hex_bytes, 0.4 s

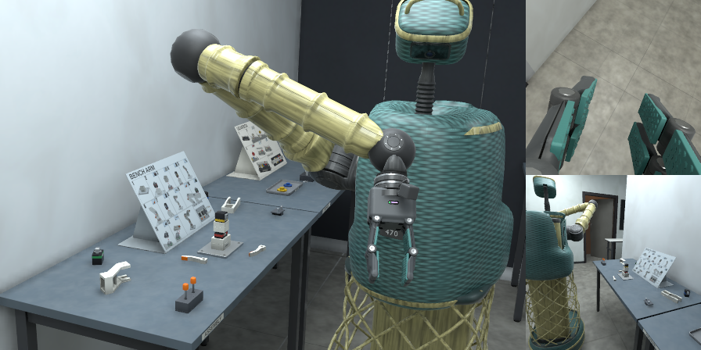R 234 404 928, -7 80 -60, -99 0 11, 44. Base. Camera 764, 1 25 97, 100 -3 0

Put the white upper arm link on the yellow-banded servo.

8008008008008008009C8CB9800800
